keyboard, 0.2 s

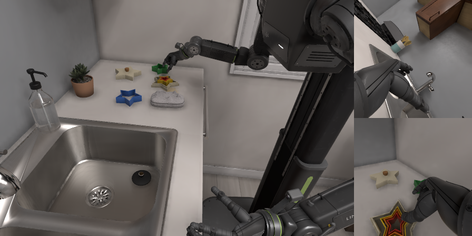R -33 483 1135, -52 83 -21, -39 0 92, 35, tips 12 7 104, 12 72 105, 5 37 62, -8 34 55, -18 33 49. L 77 399 265, -85 -17 50, 50 3 86, 81, tips 13 10 103, 18 -89 104, 3 -89 105, -11 -90 102, -24 -88 86. Base. Camera 1472, 3 58 82, 100 -5 0

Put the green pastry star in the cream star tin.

R> a6 w41 e7 j1 little 0 0 2
